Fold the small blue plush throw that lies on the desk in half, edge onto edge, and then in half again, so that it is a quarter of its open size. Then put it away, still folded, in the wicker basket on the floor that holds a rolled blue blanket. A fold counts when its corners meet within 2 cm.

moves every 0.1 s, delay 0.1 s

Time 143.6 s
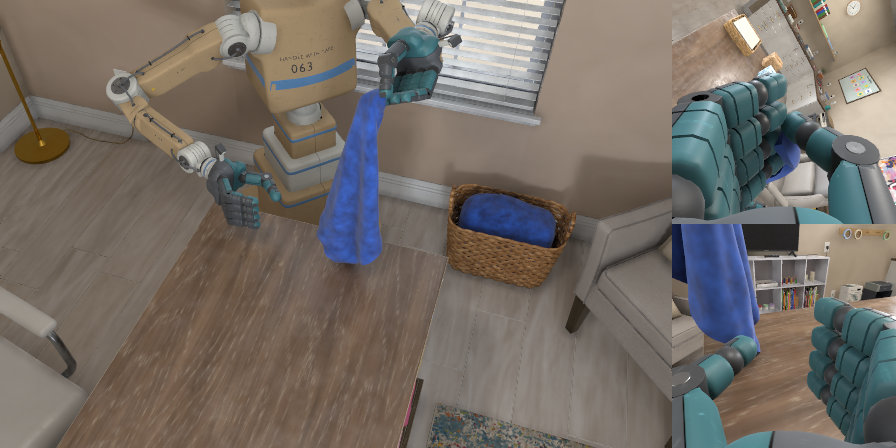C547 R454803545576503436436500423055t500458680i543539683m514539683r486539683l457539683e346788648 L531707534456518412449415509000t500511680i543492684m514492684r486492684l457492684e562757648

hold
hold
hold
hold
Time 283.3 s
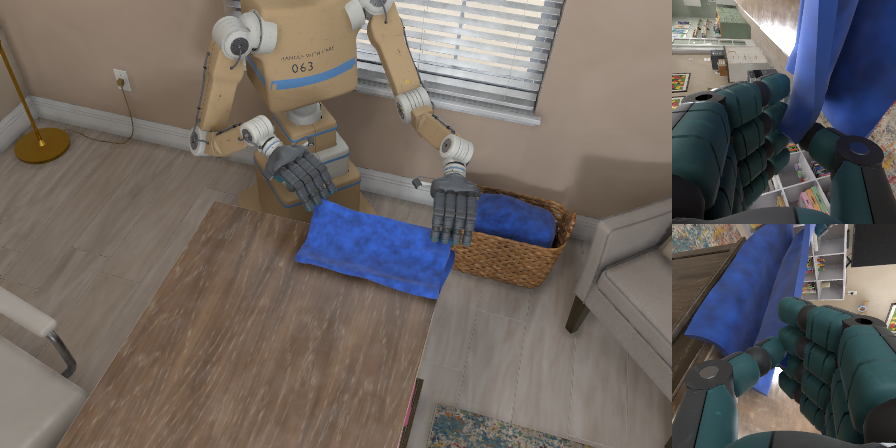C547 R490817567567534434514407466000t500489678i543505683m514505683r486505683l457505683e396842657 L578822534486534407498594534000t500513680i543495683m514495683r486495683l457495683e565817674

R506507506 L506504503500503500500
R507509507500501500500 L508506504500503500500
R506509507 L507506504500503500500
R505510508 L505506504500503500500
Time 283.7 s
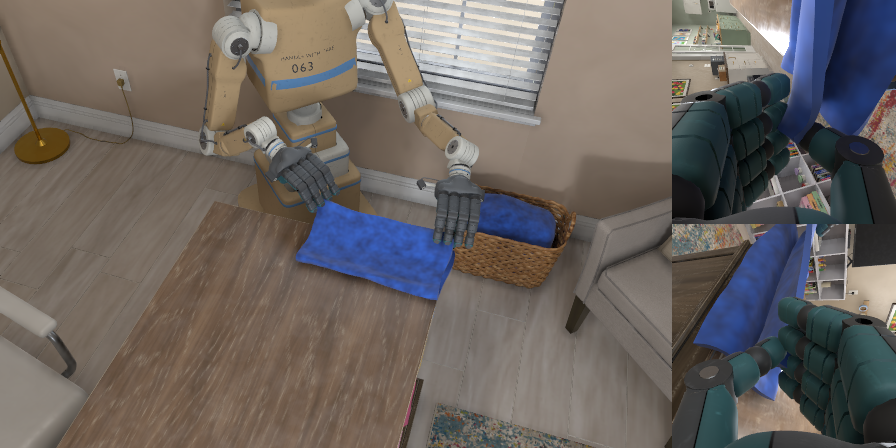C547 R492822569567534434514407466000t500489678i543505683m514505683r486505683l457505683e405846665 L581825535482534408499594535000t500513680i543495683m514495683r486495683l457495683e568816674

R505509507 L505506504500503500500
R505510507500501500500 L505506504500503500500
R504511506 L504506504
R503510506 L503507505500502500500
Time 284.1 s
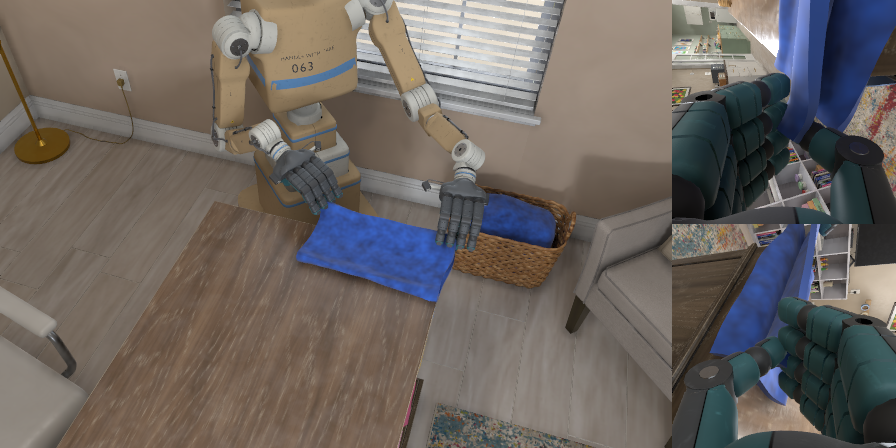C547 R495827572566534433514407466000t500489678i543505683m514505683r486505683l457505683e413849674 L583828535478534408501594535000t500513680i543495683m514495683r486495683l457495683e570815674

R502510506500501500500 L502507505500503500500
R502510506 L502507505
R502509506 L502506504500502499500
R501505504
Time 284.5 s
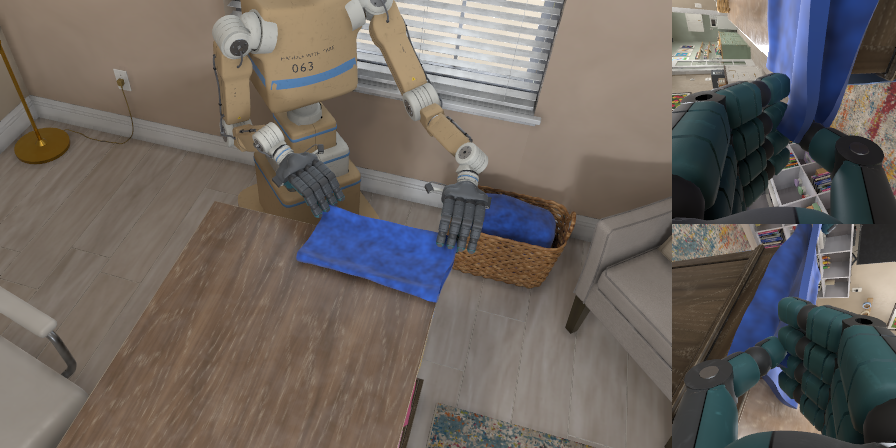C547 R495832574565534432513407466000t500489678i543505683m514505683r486505683l457505683e418849682 L584832537475534409502594535000t500513680i543495683m514495683r486495683l457495683e571815675

hold
hold
hold
hold
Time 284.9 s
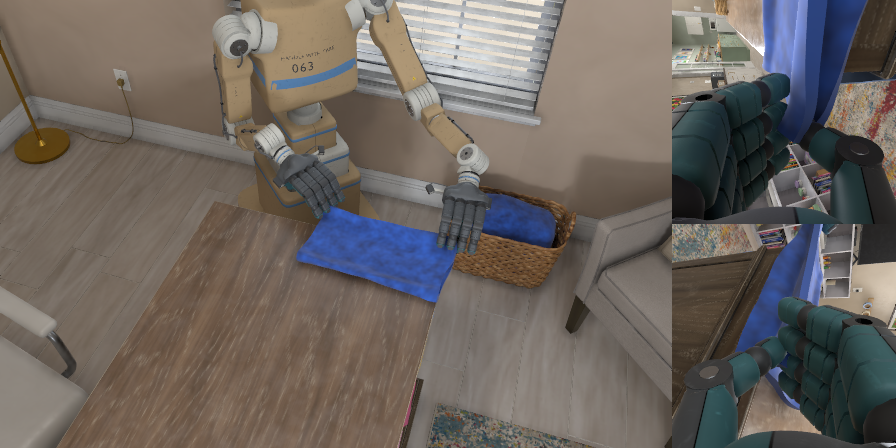C547 R496832574565534432513407466000t500489678i543505683m514505683r486505683l457505683e419849683 L584832537475534409503594535000t500513680i543495683m514495683r486495683l457495683e571814675

L499498502
hold
R499500502
R500504502 L499499500
R501508503 L499500500
R501510504 L499500500
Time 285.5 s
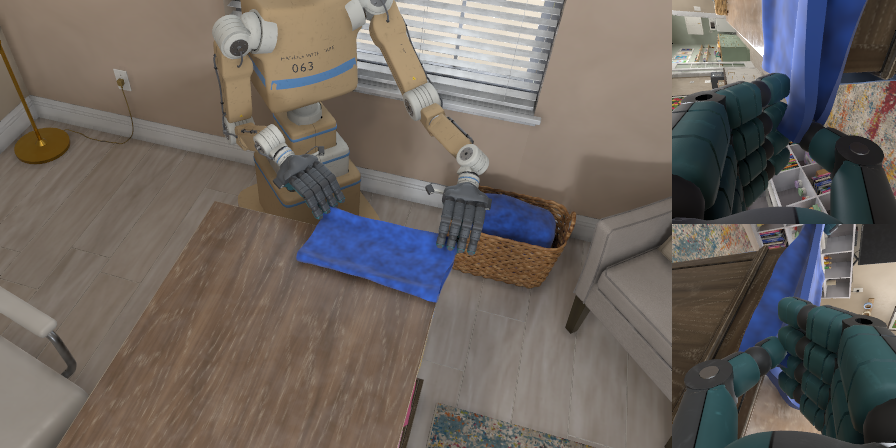C547 R496834575565534432513407466000t500489678i543505683m514505683r486505683l457505683e419849685 L584833537475534409503594535000t500513680i543495683m514495683r486495683l457495683e571814675

R500508504 L499499500
R500503502
hold
hold
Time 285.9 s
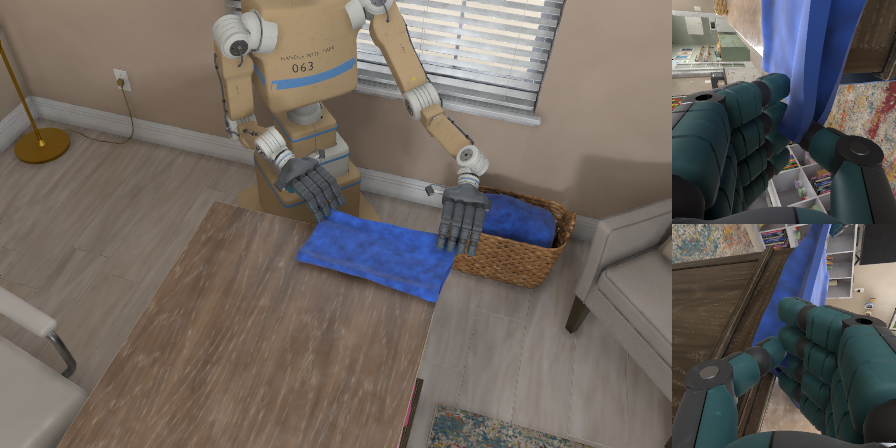C547 R496837575565534432513407466000t500489678i543505683m514505683r486505683l457505683e420849687 L584833536475534409503594535000t500513680i543495683m514495683r486495683l457495683e571814674

hold
Rt500518491i500492496m500492496r500492496l500492496 L499497502t500479489i500509496m500509496r500509496l500509496
Rt500506496i500502498m500502498r500502498l500502498 L499495502t500491494i500498498m500498498r500498498l500498498
R500499501t500489501i500513500m500511500r500510500l500513500 L499495501t500509499i500487500m500489500r500489500l500487500
Rt500480502i500520500m500517500r500517500l500520500 L499495501t500518501i500480500m500483501r500483501l500480500
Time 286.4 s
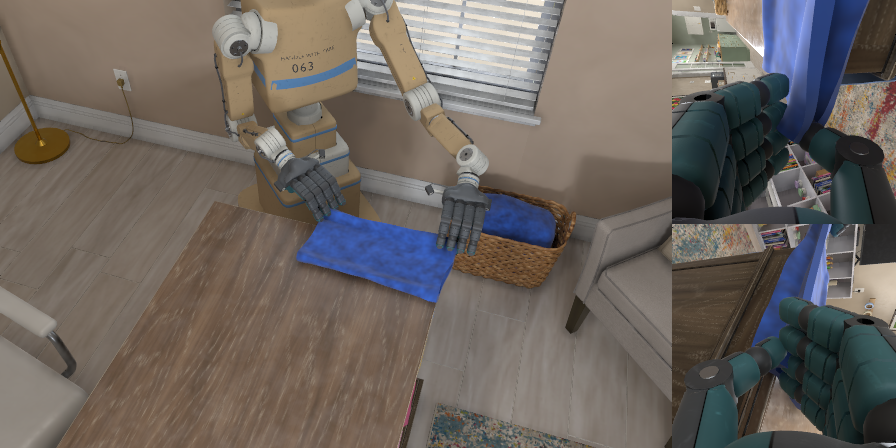C547 R496837575565534432513407466000t500490677i543509683m514509683r486509683l457509683e420849687 L584832536475534409503594535000t500513678i543491683m514491683r486491683l457491683e571814674

Rt500477503i500519501m500517500r500517500l500519501 L499495502t500520502i500481501m500483500r500484500l500481501
Rt500479502m500518500r500518500 L500494502m500486500r500487500
Rt500490501m500510500r500510500 L500494501t500508501m500493500r500493500
R499498502t500497500i500502500m500503500r500503500l500502500 L499494502t500503500i500497500l500497500
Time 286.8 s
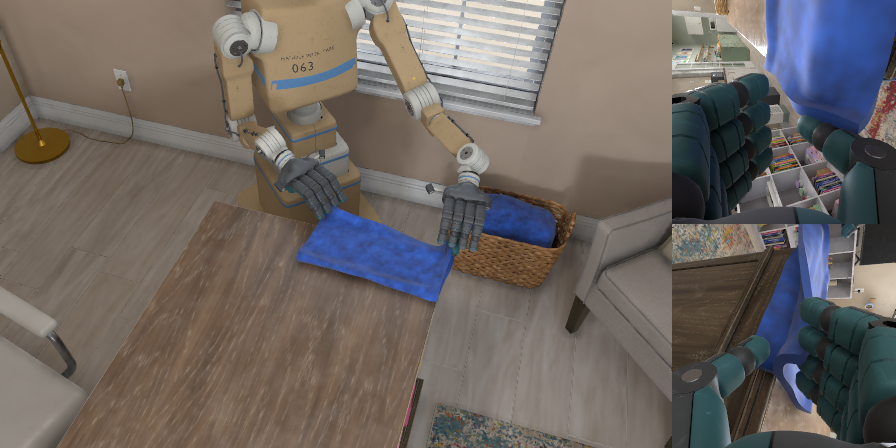C547 R496837575565534432513407466034t500468680i543528684m514528683r486528683l457528684e420849687 L584831536475534409503594535031t500530680i543473683m514473683r486473683l457473683e571814674

R496499507t500501500m500499500r500499500 L501497509
R493500513 L503498515
R491500517 L504499519500500501500
R490499517t500501500 L504499520
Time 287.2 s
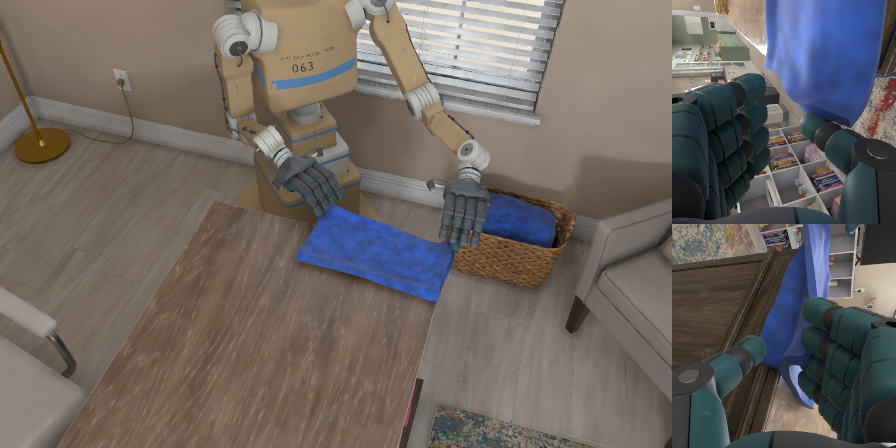C547 R494837580565534432513407466033t500469680i543528683m514528683r486528683l457528683e420849693 L585831541475534409502594535032t500531680i543472683m514472683r486472683l457472683e572817679

R489499516502501498500 L503501520499501502500
R488498514503502495500 L501502519498501503500
R487498513505503493500 L498503519497501505500
R486497512506503492500 L496504519496501506500
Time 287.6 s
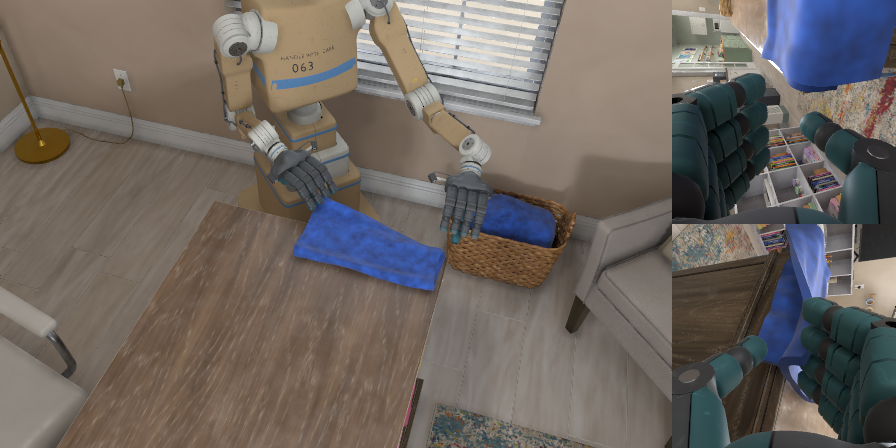C547 R488837586565533432506408461033t500469680i543527683m514527683r486527683l457527683e416847701 L586832550473531409498595533032t500531680i543472683m514472683r486472683l457472683e574823686

R487496510505503492500 L496504517496501506500
R489497508505503493500 L497504513497501506500
R494498505 L498501507
L499499503499501501500
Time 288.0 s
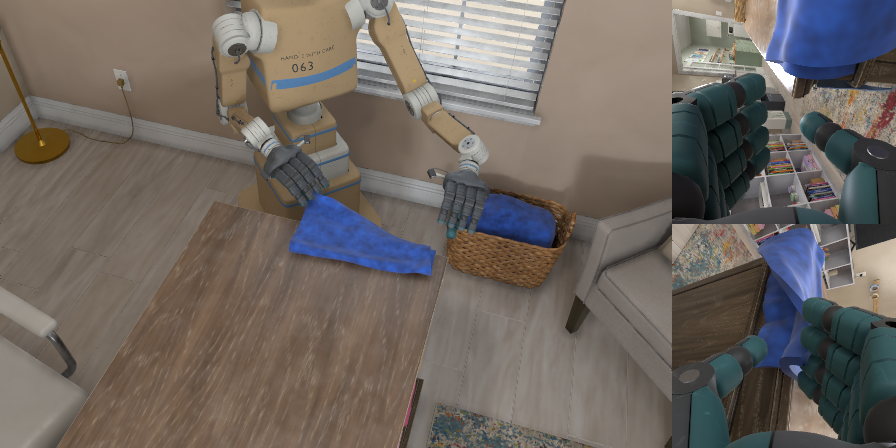C547 R484836589566531432496411455033t500469680i543527683m514527683r486527683l457527683e410846705 L585834555470525408491595529032t500531680i543472683m514472683r486472683l457472683e574827692

R499499500500500499500
hold
hold
hold
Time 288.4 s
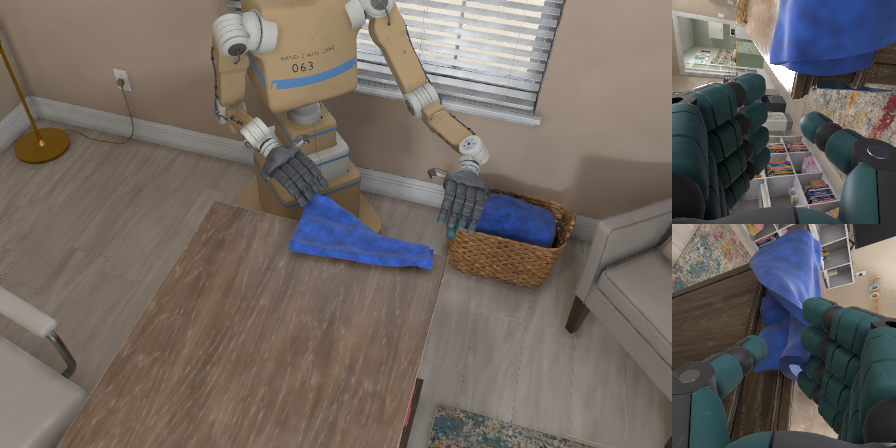C547 R484836589566531432495411455033t500469680i543527683m514527683r486527683l457527683e409845705 L585834555469524408491596528032t500531680i543472683m514472683r486472683l457472683e574827692

hold
R499499501 L498498500
R498499500 L497498500
hold
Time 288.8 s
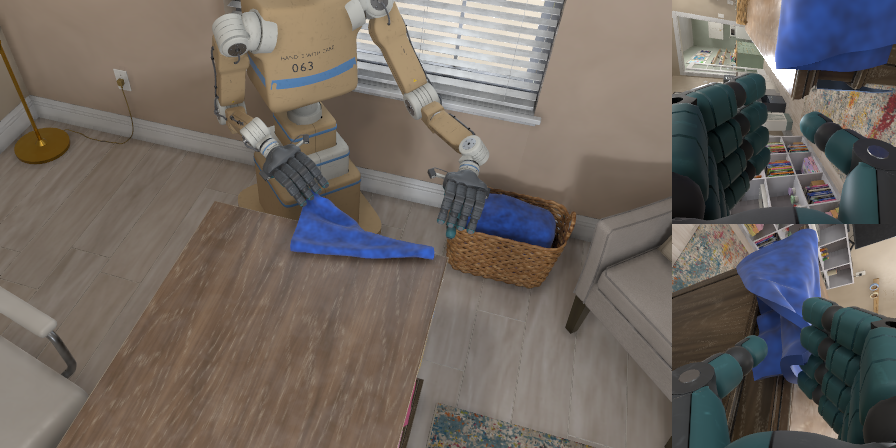C547 R484836589566531432495411455033t500469680i543527683m514527683r486527683l457527683e409845705 L585834555469524408491596528032t500531680i543472683m514472683r486472683l457472683e574827692

hold
hold
hold
R500499501
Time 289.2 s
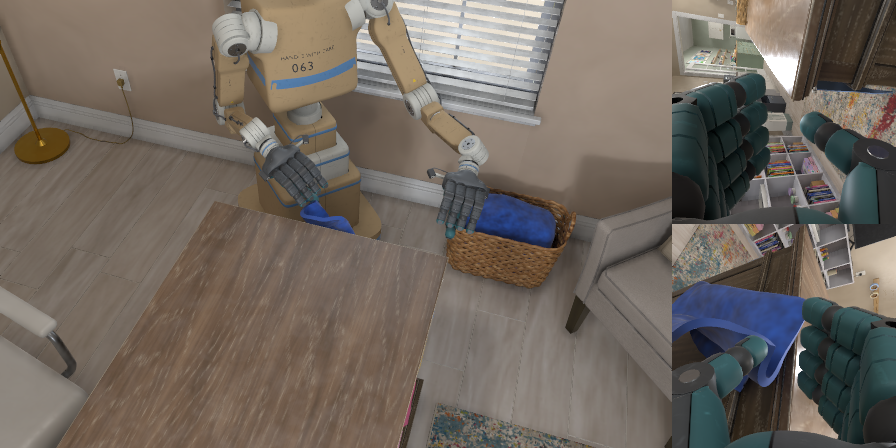C547 R484836589566531432495411455033t500469680i543527683m514527683r486527683l457527683e408845704 L585834555469524408491596528032t500531680i543472683m514472683r486472683l457472683e573827692

hold
hold
hold
hold
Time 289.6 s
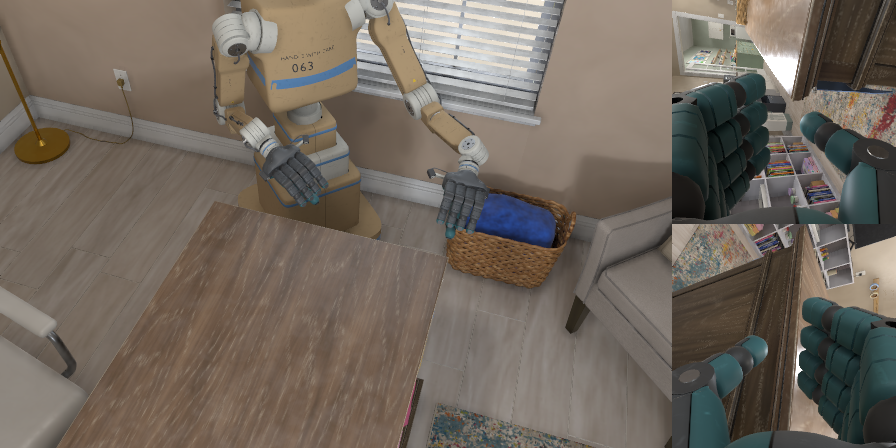C547 R484836589566531432495411455033t500469680i543527683m514527683r486527683l457527683e409845704 L585834555469524408491596528032t500531680i543472683m514472683r486472683l457472683e573827692

hold
hold
hold
hold
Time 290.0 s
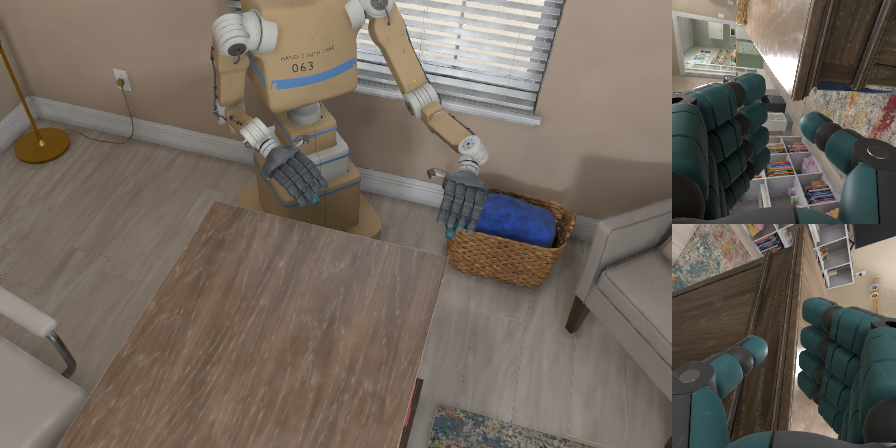C547 R484836589566531432495411455033t500469680i543527683m514527683r486527683l457527683e409845704 L585834555469524408491596528032t500531680i543472683m514472683r486472683l457472683e573827692

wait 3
L498501504503497503500t500502500i500498500m500498500r500498500l500498500
L496504507507494507500t500508500i500493500m500493500r500493500l500493500
L494507511510491511500t500513500i500487500m500487500r500487500l500487500
L494508512511490513500t500517500i500483500m500483500r500483500l500483500
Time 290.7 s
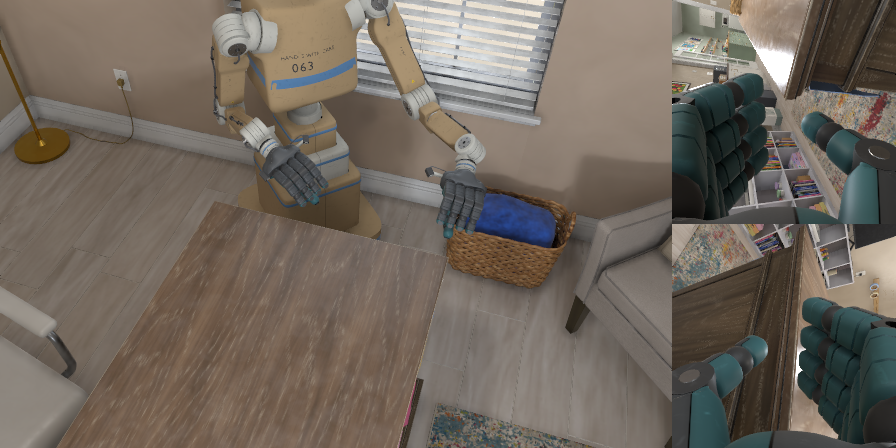C547 R484836589566531432495411455033t500469680i543527683m514527683r486527683l457527683e409845704 L584836557474530408479591536043t500536680i543466684m514466684r486466684l457466684e571830694

L493511513512489514500t500519500i500482500m500482500r500482500l500482500
L493510513513489514500t500521500i500481500m500481500r500481500l500481500
L494510513513489514500t500522500i500481500m500481500r500481500l500481500
L494509513513489514500t500518500i500485500m500485500r500485500l500485500
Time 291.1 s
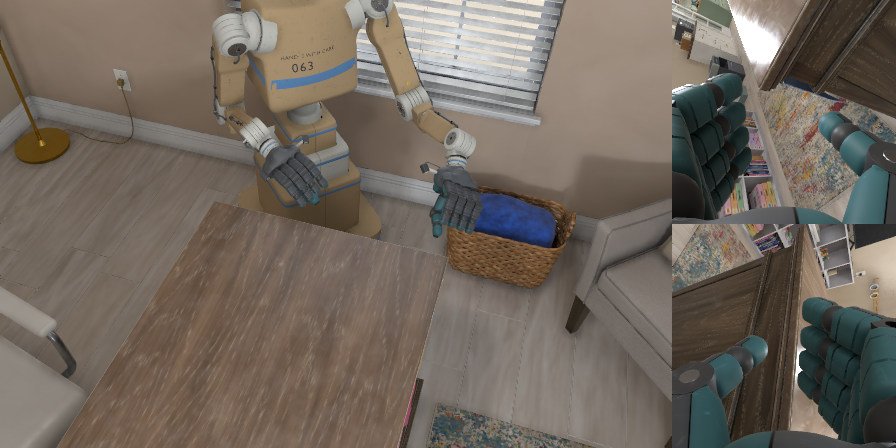C547 R484836589566531432495411455033t500469680i543527683m514527683r486527683l457527683e409845704 L581842563482543412454576546085t500556681i543444684m514444684r486444684l457444684e567833697

L493510513513489513500
L494509513513489513500
L494510512513489514500
L494510512512489514500
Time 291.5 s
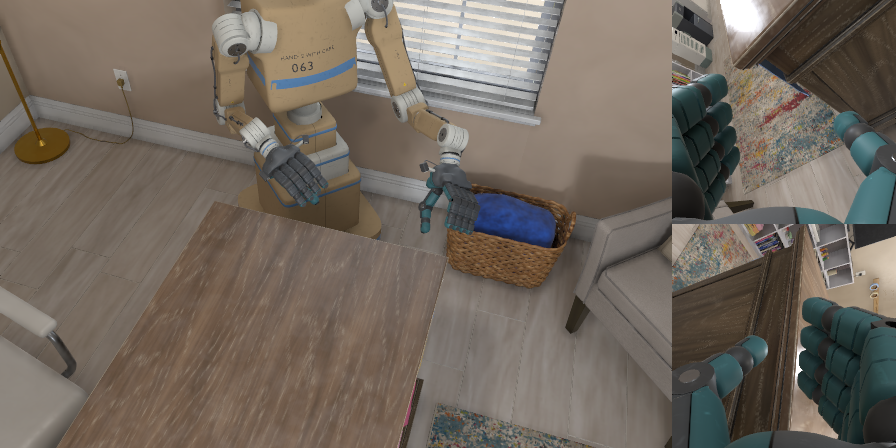C547 R484836589566531432495411455033t500469680i543527683m514527683r486527683l457527683e409845704 L579847569486557419432554550105t500567681i543436684m514436684r486436684l457436684e564835697

L494510512512489514500
L494510513513490514500
L494509513513490513500
L495509513513489513500
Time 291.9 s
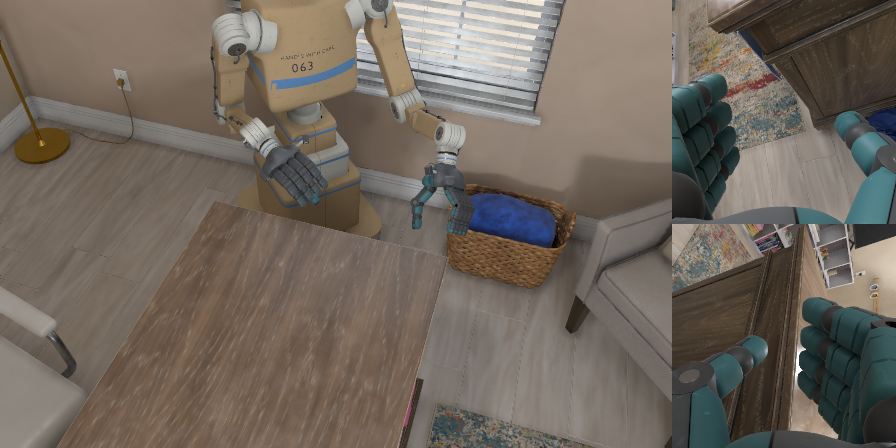C547 R484836589566531432495411455033t500469680i543527683m514527683r486527683l457527683e409845704 L577853574485569429415528545106t500567681i543436684m514436684r486436684l457436684e562834696

L495509512513489514500
L495509511512490513500
L496507509510492510500
L497505507507495507500
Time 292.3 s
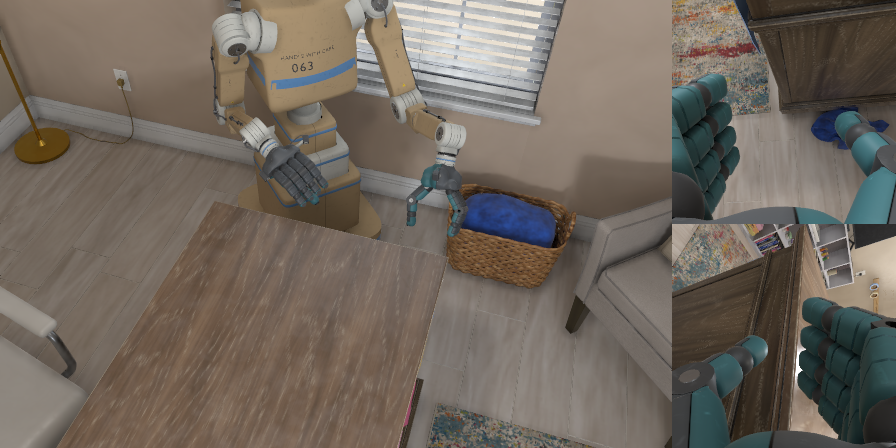C547 R484836589566531432495411455033t500469680i543527683m514527683r486527683l457527683e409845704 L575857579482577439406504534106t500567681i543436684m514436684r486436684l457436684e563833693

L499502504504498504500
hold
L500498501500500500500
hold
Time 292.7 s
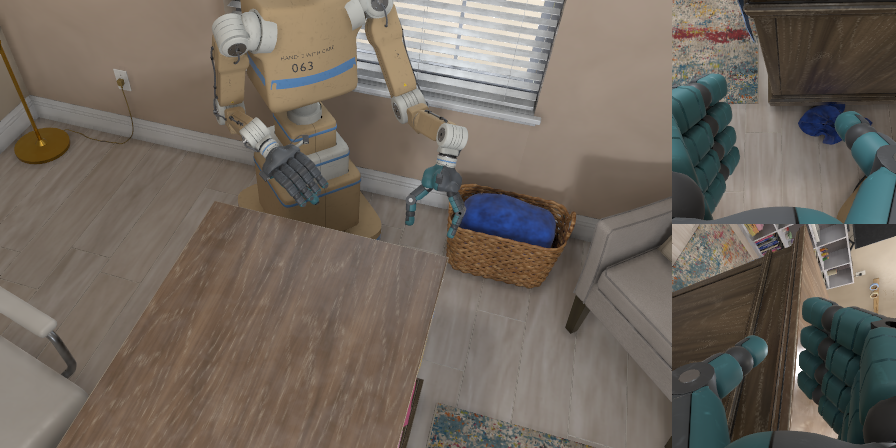C547 R484836589566531432495411455033t500469680i543527683m514527683r486527683l457527683e409845704 L575858580480579442405500532106t500567681i543436684m514436684r486436684l457436684e564832693

R500500501
R500506502504501499500
R500513503510502498500
R501521503515503497500
R501527504519503496500
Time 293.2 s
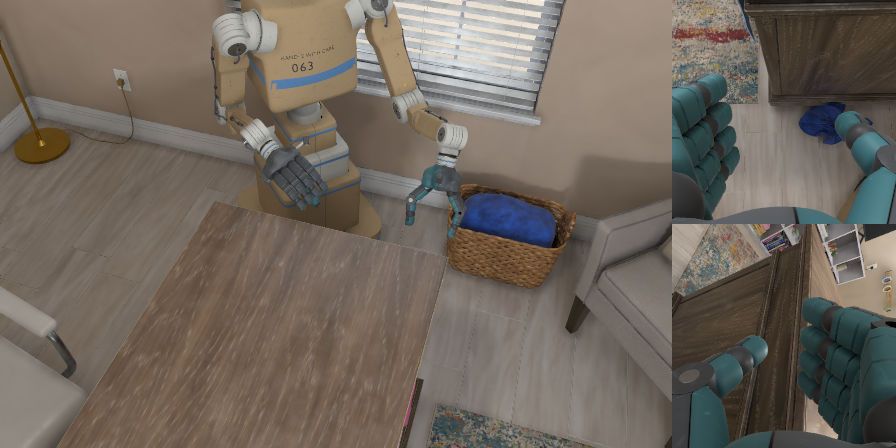C547 R484842590565538434491418444033t500469680i543527683m514527683r486527683l457527683e409846704 L575858580480579442405500532106t500567681i543436684m514436684r486436684l457436684e564832693

R501530504521504495500
R500531504521504496500
R499532505521504497500
R497534506521505497500
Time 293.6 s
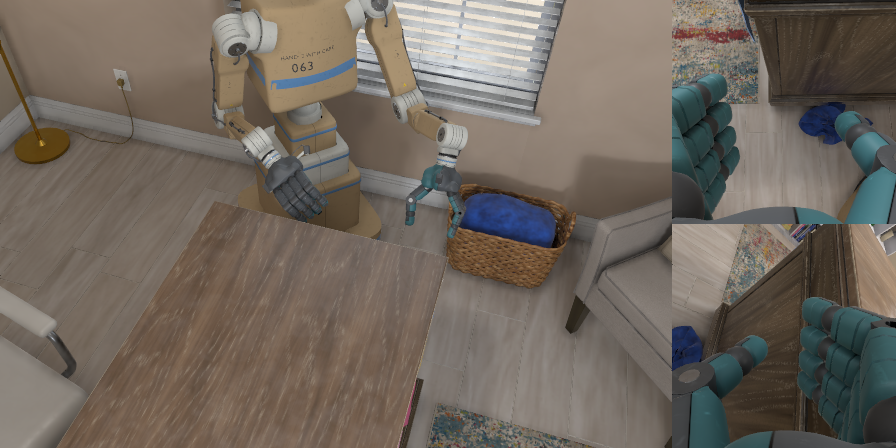C547 R484857592565553445482441422033t500469680i543527683m514527683r486527683l457527683e407846699 L575858580480579442405500532106t500567681i543436684m514436684r486436684l457436684e564832693

R494536507520506499500
R491538509520507501500
R488540510519508504500
R485540510518509505500
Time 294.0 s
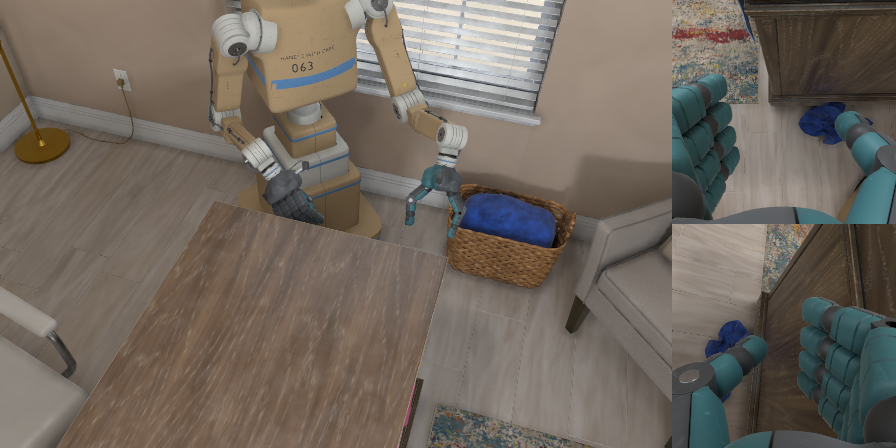C547 R481875595559568457473466410033t500469680i543527683m514527683r486527683l457527683e405847696 L575858580480579442405500532106t500567681i543436684m514436684r486436684l457436684e564832693

R485539510518509506500
R484539510518509506500
R485538510517508506500
R486536509516508506500
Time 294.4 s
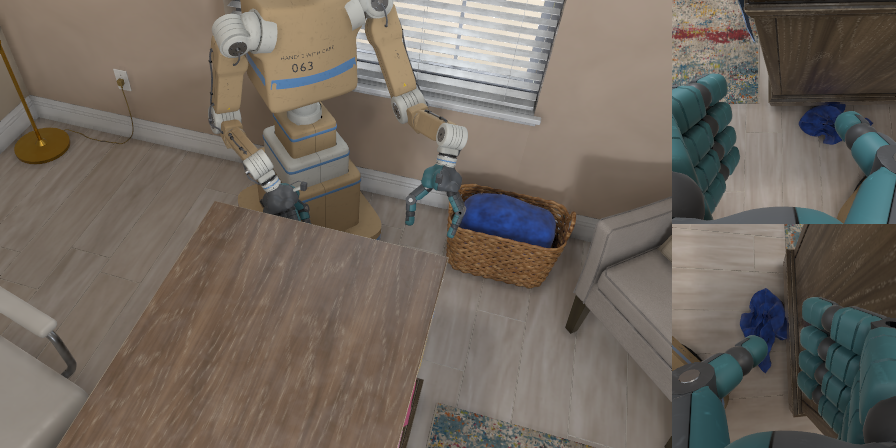C547 R474893600548582470462489408033t500469680i543527683m514527683r486527683l457527683e405847693 L575858580480579442405500532106t500567681i543436684m514436684r486436684l457436684e564832693

R489527507513506505500
R492518505509504503500
R496509504504502502500
R499502502501501501500
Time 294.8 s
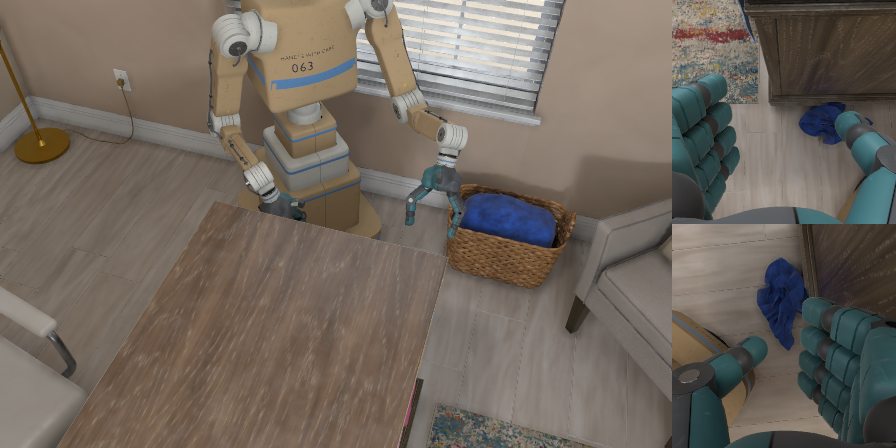C547 R470903602542588479456500410033t500469680i543527683m514527683r486527683l457527683e405847689 L575858580480579442405500532106t500567681i543436684m514436684r486436684l457436684e564832693

hold
hold
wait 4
R501498500
hold
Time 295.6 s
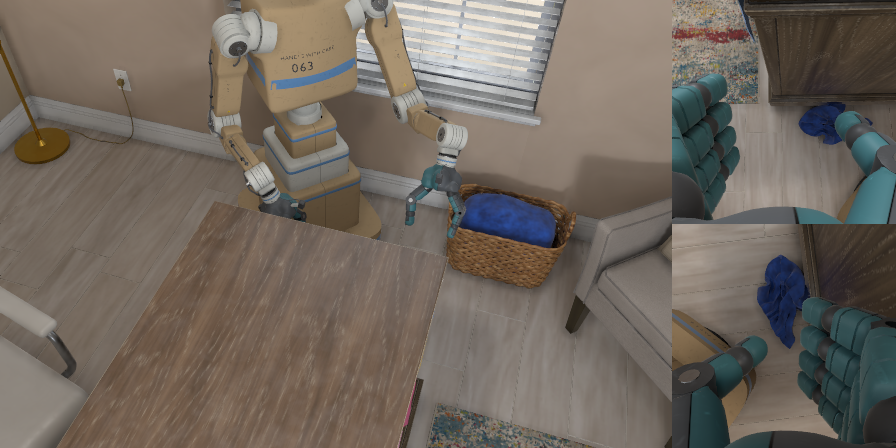C547 R470903602542588479456500410033t500469680i543527683m514527683r486527683l457527683e406847689 L575858580480579442405500532106t500567681i543436684m514436684r486436684l457436684e564832693

hold
hold
R499500501 L499500501
R499504501e500506497 L499505501e501505498
R499511501e500513497 L500511501e501513498
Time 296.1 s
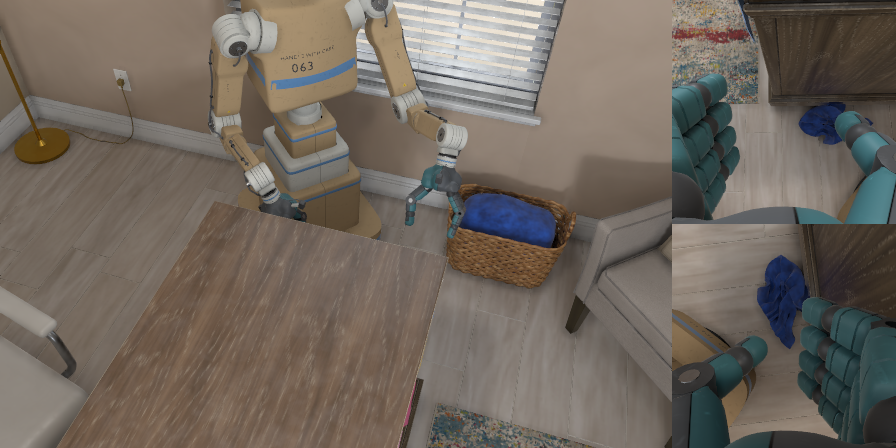C547 R470904602542588479456500410033t500469680i543527683m514527683r486527683l457527683e406848689 L574859580480579442405500532106t500567681i543436684m514436684r486436684l457436684e564833693

R500517501e501519497 L500517501e502519498
R500520501e501521497 L500520501e502521498
R500524502e501521497 L500525502e501523499
R500524501500500500500e501521497 L500524501e501523499
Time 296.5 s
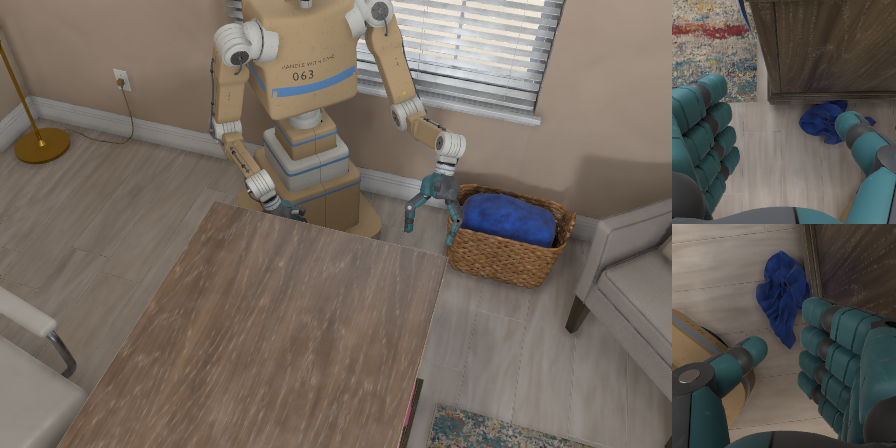C547 R470914602542588480456500410033t500469680i543527683m514527683r486527683l457527683e406857689 L575869580480579442405500532106t500567681i543436684m514436684r486436684l457436684e564843693

R500523501e501521496 L499522501500500500500e501522498
R500518501e500520496 L499518501e502521497
R499518501500500500500e500520497 L500518501e503521497
R500519501e500520496 L500519501e503521497
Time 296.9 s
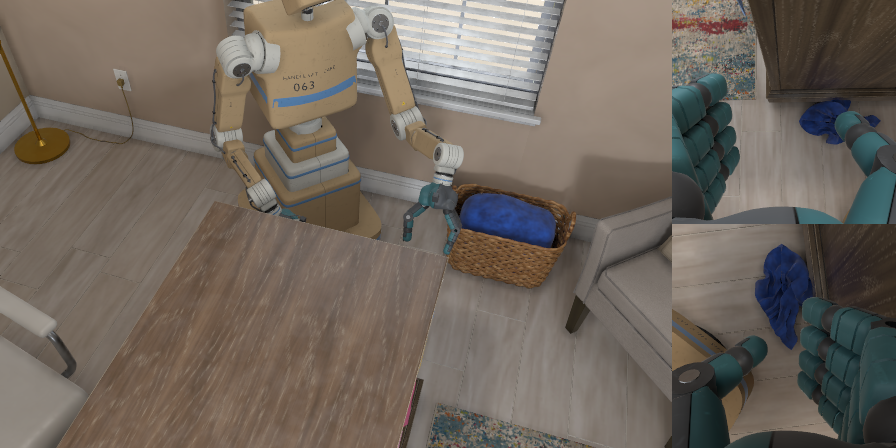C547 R470923602542589480456500410033t500469680i543527683m514527683r486527683l457527683e405865689 L574879580480579442405500532106t500567681i543436684m514436684r486436684l457436684e564853693

R500520501e500520496 L500520501e502522497
R500519500e500520497 L500519501e503522497
R500518500e499520496 L500517501e503521497
R500517501e500520497 L500517500e503521497
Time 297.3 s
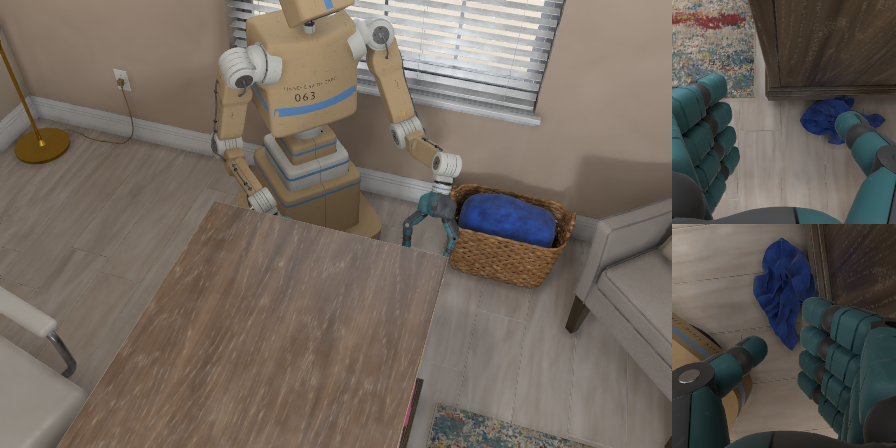C547 R470933602542589480456501410033t500469680i543527683m514527683r486527683l457527683e405874689 L575888580480579442405500532106t500567681i543436684m514436684r486436684l457436684e565864693

R500518501e500520497 L499519500e503521497
R500520501e500520497 L499519501e502522497
R500518500e499520496 L500517501e503522497
R500517500e499520496 L500517501e504522497
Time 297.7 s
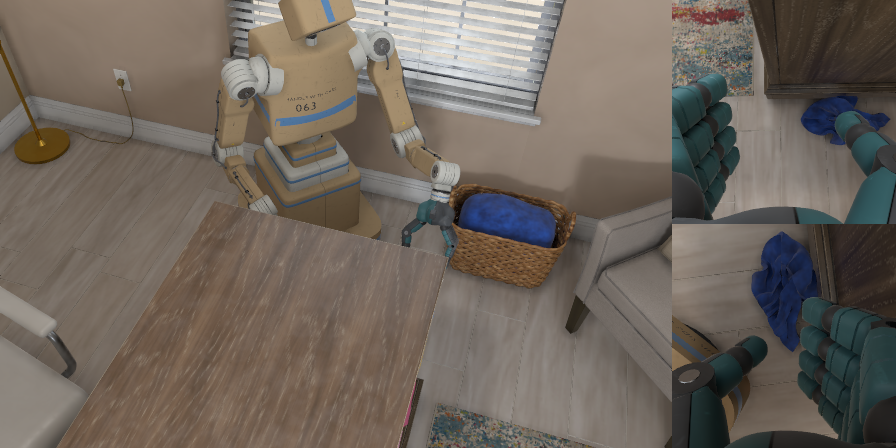C547 R470941603542589480456501410033t500469680i543527683m514527683r486527683l457527683e404882689 L575897580480579442405500532106t500567681i543436684m514436684r486436684l457436684e566874693

R500517500e499520496 L500517500e504522497
R500514500e498520496 L500512500e505521496
R500508499e498515496 L500506500e505516496
R500501499499500500500
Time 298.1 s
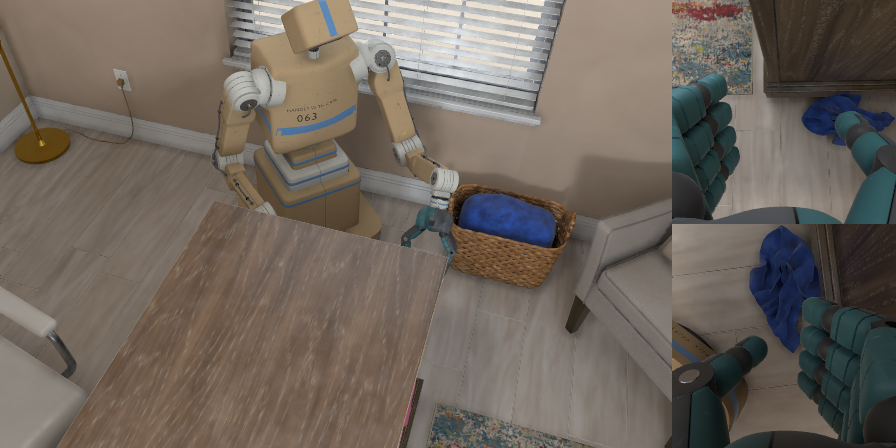C547 R470948602542589480456501410033t500469680i543527683m514527683r486527683l457527683e403890688 L575903580480579442405500532106t500567681i543436684m514436684r486436684l457436684e567883692

hold
hold
R500501501 L500501501500500500500
hold
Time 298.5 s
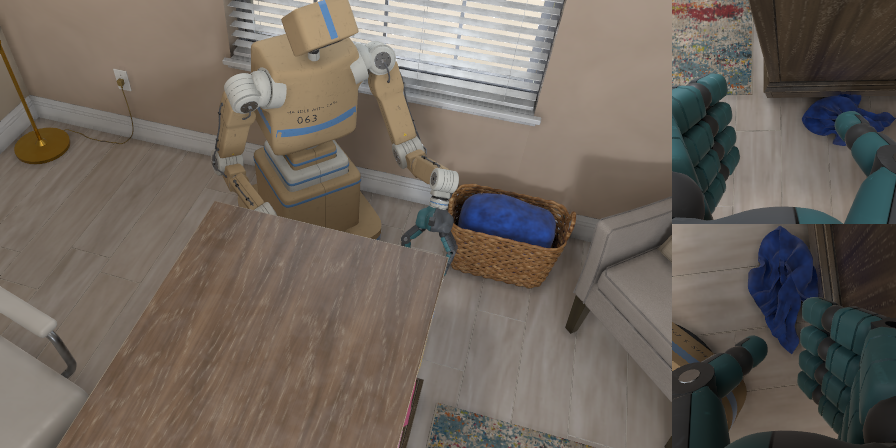C547 R470948602542588479456500410033t500469680i543527683m514527683r486527683l457527683e403890688 L575903580480579442405500532106t500567681i543436684m514436684r486436684l457436684e568883692

hold
R500502501e500504497 L499502501e500503499
R500508502e500509497 L499509501e501510499
R499515502e499514497 L500516501e502517498
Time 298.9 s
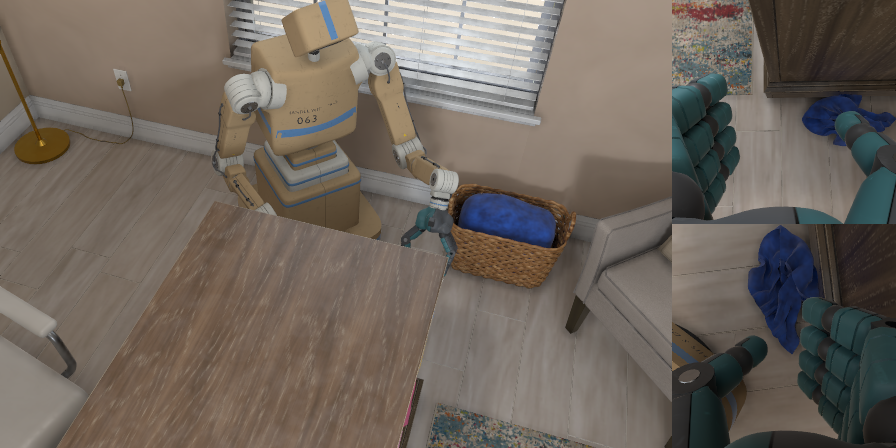C547 R470950602542588479456500410033t500469680i543527683m514527683r486527683l457527683e403892688 L574905580480579442405500532106t500567681i543436684m514436684r486436684l457436684e567885692

R499520501500500500500e499518496 L500520501e503521498
R499524501e499520496 L499524501500500500500e502524499
R500526501500500500500e500520497 L499527501e501525499
R500523501e500520497 L500523501e502524499
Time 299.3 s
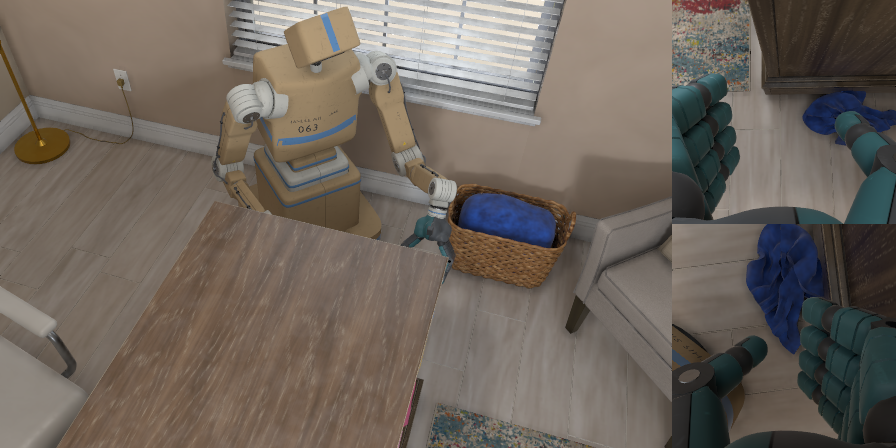C547 R470961603542589480456500410033t500469680i543527683m514527683r486527683l457527683e403900688 L574917580480579442405500532106t500567681i543436684m514436684r486436684l457436684e568896692

R500519501500500500500e499519496 L500519501500500500500e504523498
R499518501e499519496 L500519501e504522497
R500519501e499519496 L499520501e503522498
R500520501500500500500e499519496 L499519500e503522498
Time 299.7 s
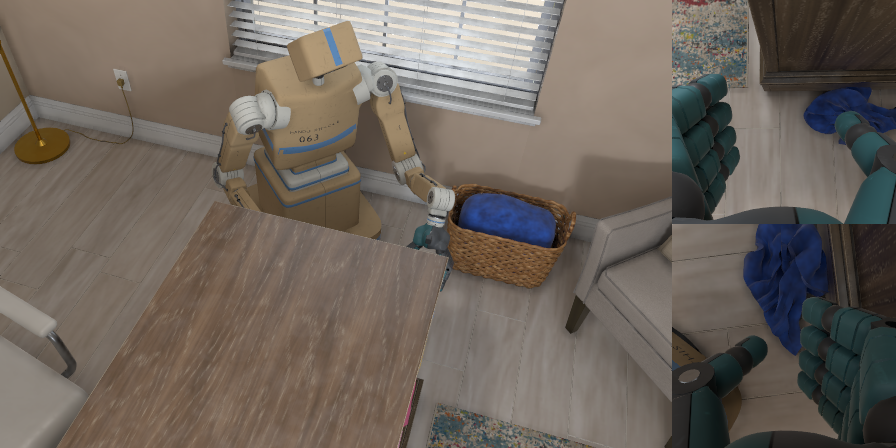C547 R470970603542589480456501410033t500469680i543527683m514527683r486527683l457527683e402908687 L574926580480579443405499532106t500567681i543436684m514436684r486436684l457436684e569906692

R500519501e499519496 L500518500e504522497
R500518500e499519496 L500518500e505522497
R500517500e498519496 L500518501e505522498
R500518500e498519496 L500518501e505522498
